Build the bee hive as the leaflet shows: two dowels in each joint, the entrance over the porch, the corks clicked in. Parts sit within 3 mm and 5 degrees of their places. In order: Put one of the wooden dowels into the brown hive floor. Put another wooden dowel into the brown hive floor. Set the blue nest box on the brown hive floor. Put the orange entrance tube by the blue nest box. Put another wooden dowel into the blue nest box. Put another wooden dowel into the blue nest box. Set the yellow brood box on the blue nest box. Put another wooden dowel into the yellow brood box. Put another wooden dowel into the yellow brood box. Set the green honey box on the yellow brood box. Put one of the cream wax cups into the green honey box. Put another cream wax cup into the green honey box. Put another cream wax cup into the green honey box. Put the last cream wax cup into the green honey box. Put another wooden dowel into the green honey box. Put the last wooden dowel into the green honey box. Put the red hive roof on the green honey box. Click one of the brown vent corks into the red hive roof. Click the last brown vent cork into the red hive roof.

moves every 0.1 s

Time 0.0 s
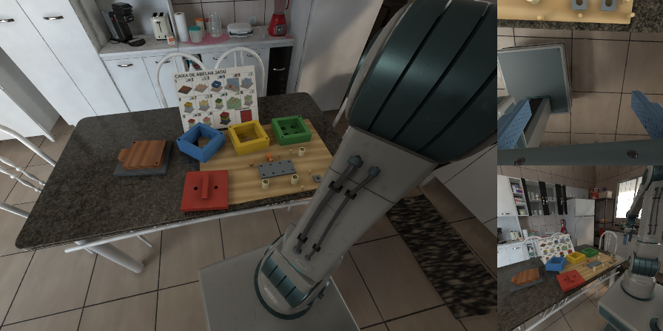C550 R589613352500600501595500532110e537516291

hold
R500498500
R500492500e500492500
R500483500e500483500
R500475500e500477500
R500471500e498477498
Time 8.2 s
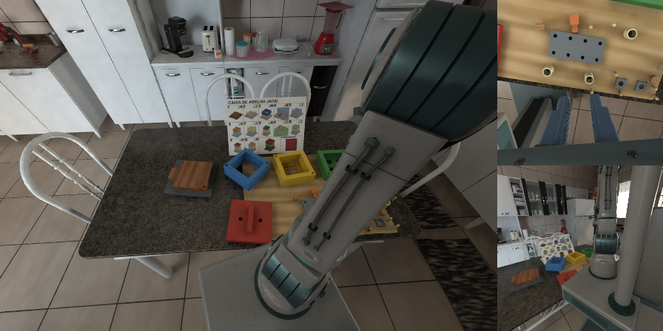C550 R590625360500600500596500529022e546519301

R503552525500503500500
R503553523500503499500
R503554522500503499500
R502554521501503500500
R502554519501503500500
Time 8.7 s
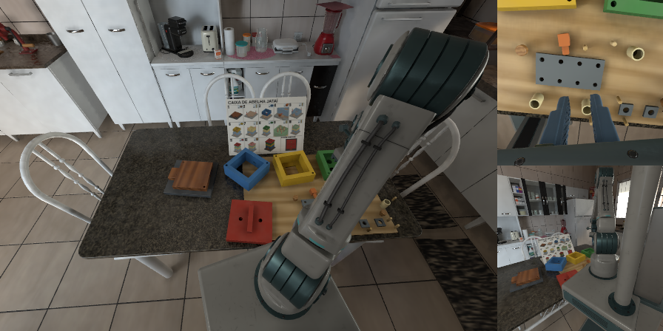C550 R592652372500600500597500524022e560530321

R502555517501503500500
R502555515500503499500
R502554513
R501549509500502499500
R500542506501502500500
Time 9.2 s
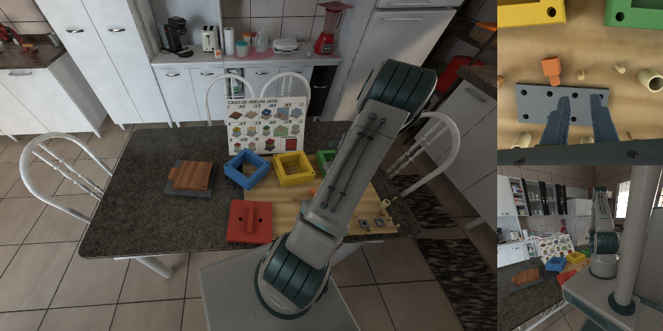C550 R593679380500600499598500520022e568547339

R500531503501502500500
R501520501
R500509500
hold
hold
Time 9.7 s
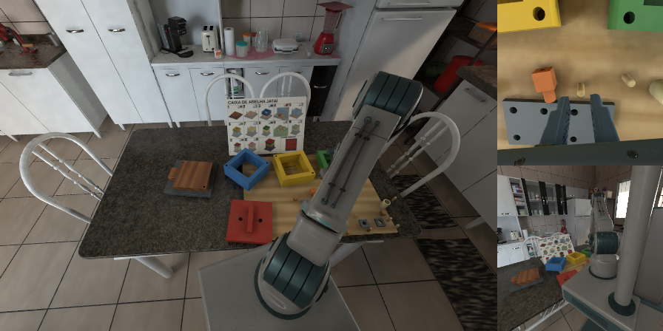C550 R593688381500600500598500518022e571554343

hold
R501506500
R501513500
R501518500500501500500
R500519500
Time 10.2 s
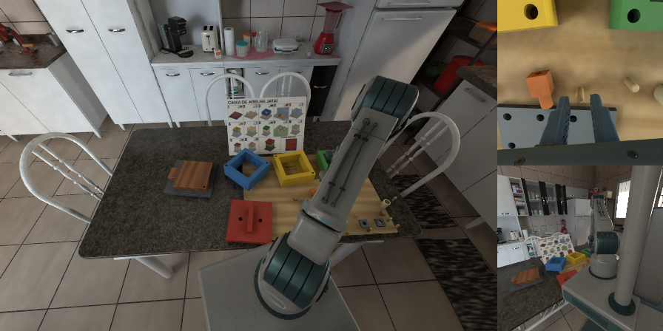C550 R593694381500600500598500517022e572557345

R500516500
R500511500
R500505500
hold
hold
R500500500500500500478
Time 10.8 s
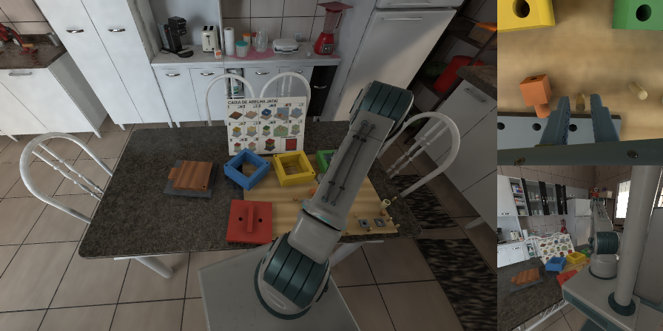C550 R593698381500600500599500517022e573560347

hold
hold
hold
R500499500
R499491500
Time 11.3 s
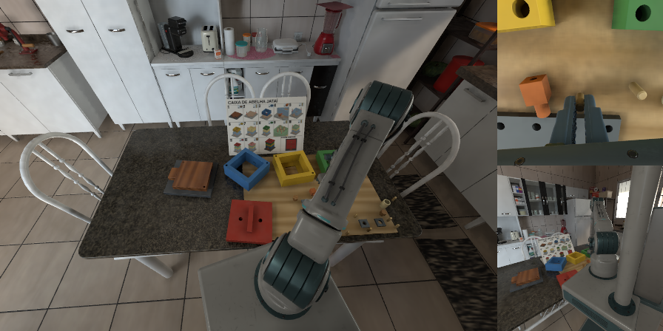C550 R593697381500600500599500517008e573560347

R497482500
R489473500
R478470501
R463471502
R452474502
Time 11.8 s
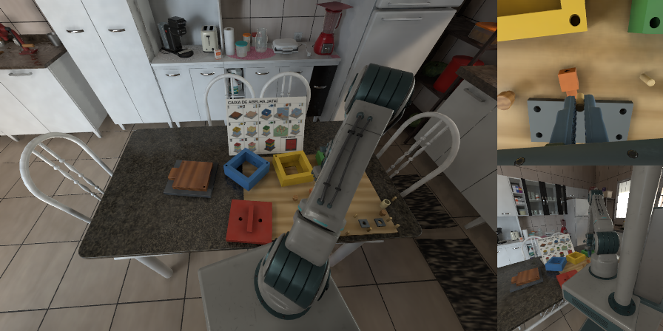C550 R582684381500600501598499517008e565550344

R446479502
R445482502
R444486502
R443488502
R442490503
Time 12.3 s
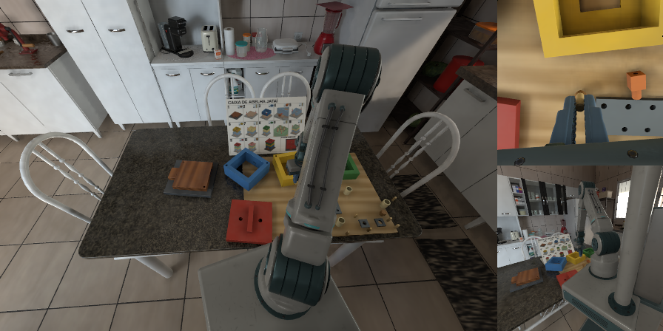C550 R554676382500600500599500517008e546541343

R442491503
R442493502
R442494502
R442495502
R442496503
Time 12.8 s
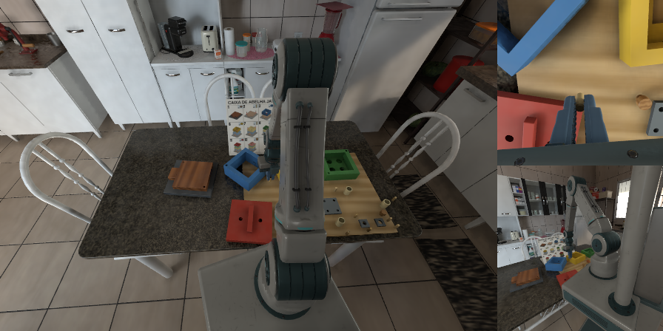C550 R524673384500600500598500517008e527537342

R442497503
R442499503
R442500502
R442501503
R441501503
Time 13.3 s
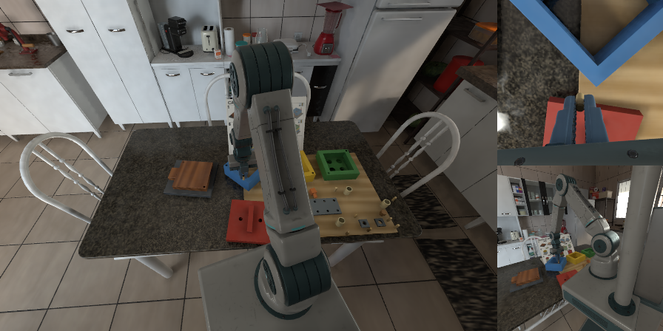C550 R495673386500600500598500517008e509539341

R441502503
R442504502
R443507502
R443509503
R444512503
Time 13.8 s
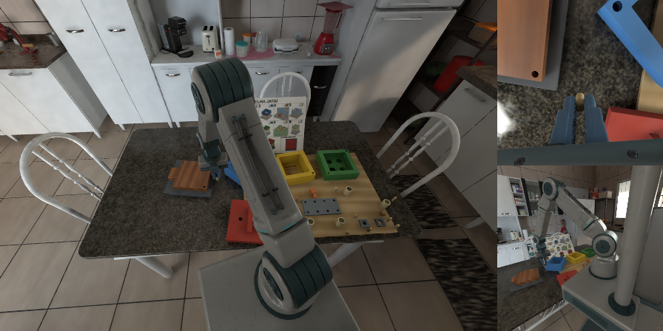C550 R465675387500600500598500517008e491546341

R451515502
R461518501e478521505
R476517501e486517506
R488514501e492512505
R496508500e496506503
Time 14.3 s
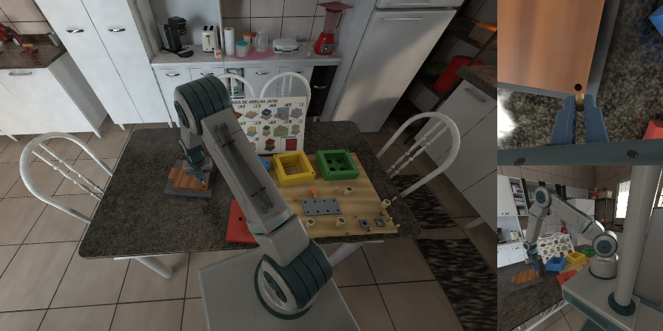C550 R451683388500600500599500517008e481555343

Re499502501
hold
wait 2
R500506500
R499512500
R499515500
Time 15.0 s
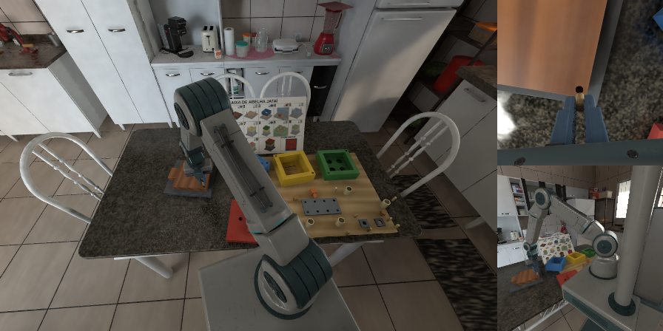C550 R451686388500600500598500517008e480557344

R500512500
R501509499
R501507500
R500507500
R500508500
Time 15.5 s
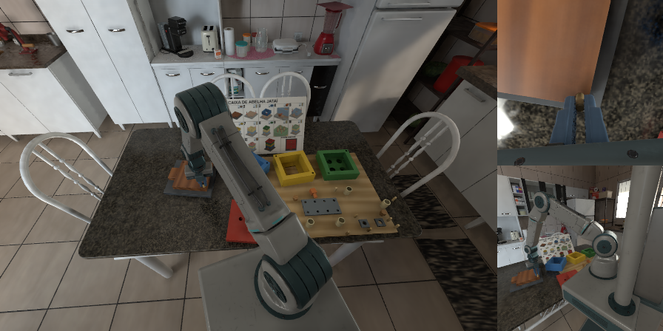C550 R451691388500600500598500517008e479560346

R500508500
R500507500
R500504500
R500502500
hold
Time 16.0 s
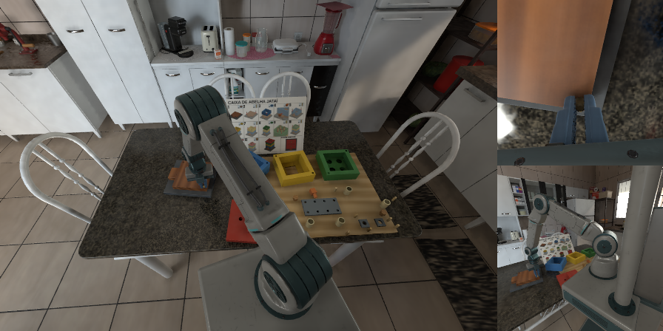C550 R451693388500600500599500517008e478562347

hold
R500501500500500500536
hold
hold
hold
R500494500
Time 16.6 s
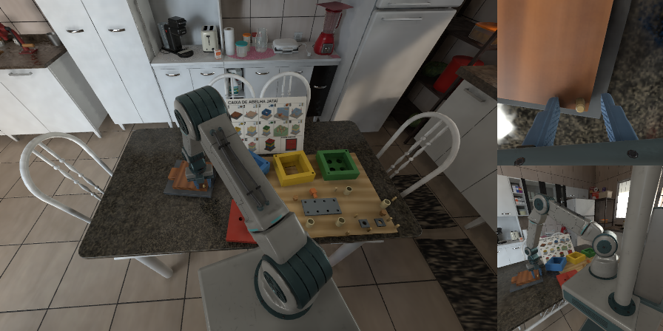C550 R451694388500600500599500517044e478563347

R500486500
R505478500
R513475499
R526476500500499500500
R540480500501498500500
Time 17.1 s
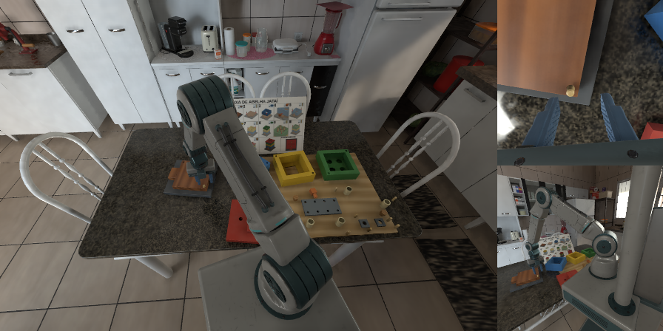C550 R456684388499600500598500518044e483554344

R552485500501497500500
R557489499501497500500
R559492499501497500500
R559494499501498500500
R559496500501498500500
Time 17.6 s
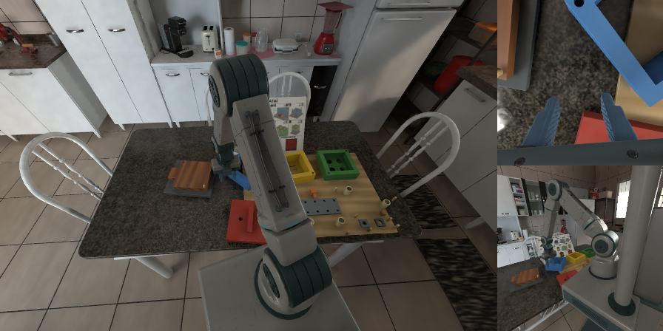C550 R484678387499600503597500523044e500544344

R559498500501497500500
R559499500501497500500
R559500499502497500500
R559500499502497500500
R559501499501497500500
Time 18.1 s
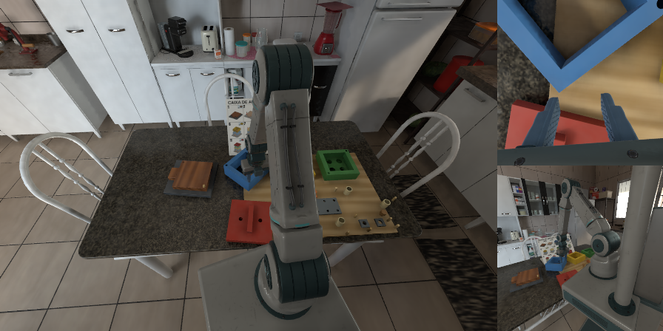C550 R513678387499600506596500528044e520541346

R559502500501497501500
R559503500501497501500
R559503500502498500500
R559503500502498500500
R558504500501497500500
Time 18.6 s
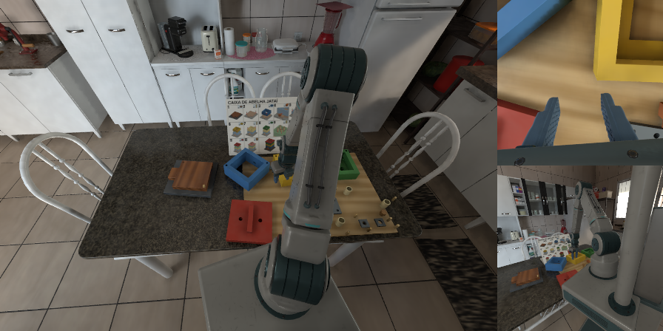C550 R543679386498600508595500532044e544542345

R559504500501497501500
R559505500502497501500
R559505500502497500500
R559506500501497500500
R558507500501498500500
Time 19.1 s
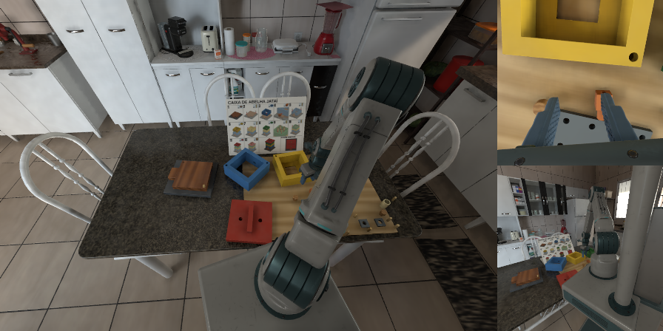C550 R573682386496599510593500537044e567547339

R559507500502498501500
R558507500502497501500
R555508500502497500500
R548509500
R536508500501498500500
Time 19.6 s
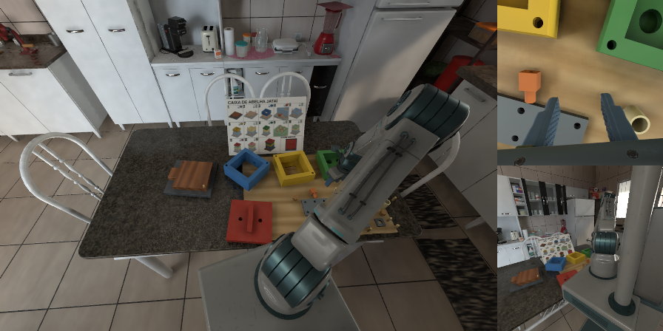C550 R601686385495599512591499541044e586556332

R524507500
R514505500501499500500
hold
hold
hold
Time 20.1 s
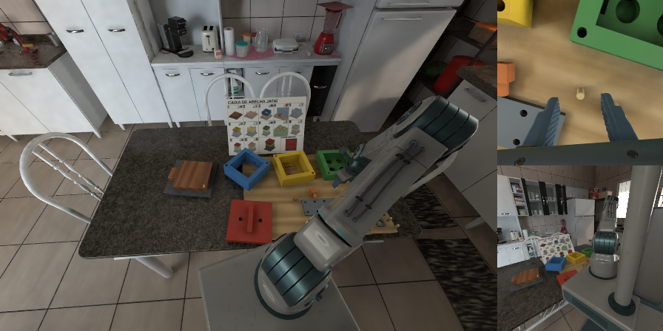C550 R609688385495599513590499543044e591560330

hold
R500506500
R501512500
R501519500
R500520500
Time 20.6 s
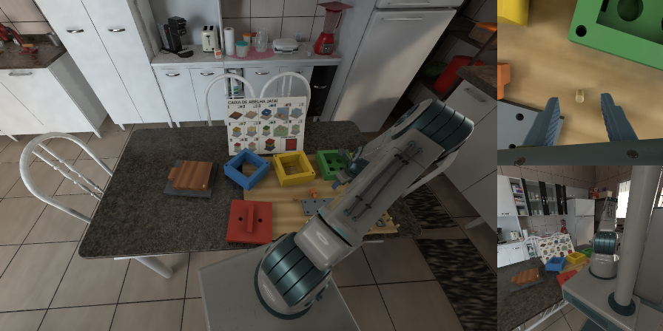C550 R609692385495599513591499543044e592563331

R499517500
R499511500
R500505500
R500502500
hold
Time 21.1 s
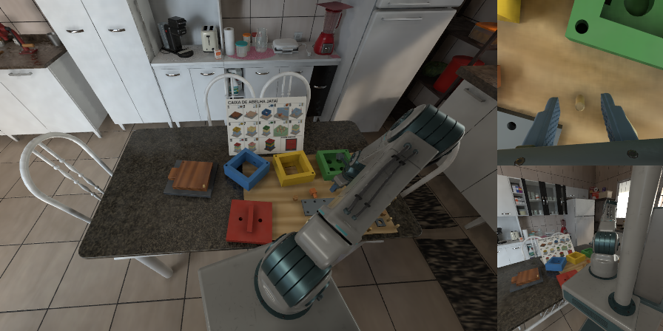C550 R609697385495599513590499543044e593566333

hold
hold
R500500500500500500460
R500500500500500500460
R500500500500500500473
hold
